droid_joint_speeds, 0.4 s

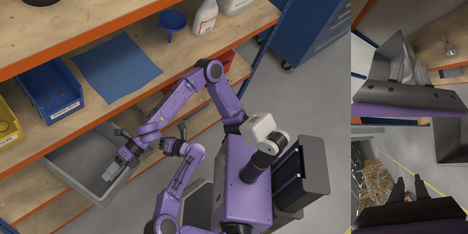R joints 143 24 58 103 108 24 105, 544 75 334, 54 67 -51, -27 -43 -86, 28. L joints 113 6 85 120 11 97 24, 419 -154 237, 83 -40 -39, -55 -48 -68, 29. Torso joints 383. Camera 406 487 1475, -5 -52 -85, -99 -11 13

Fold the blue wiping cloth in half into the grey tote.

[0.00, 0.00, 0.00, 0.00, 0.00, 0.00, 0.00, 0.70, -0.11, -0.12, 0.19, -0.27, 0.11, 0.08, 0.19, 0.69, 0.000]
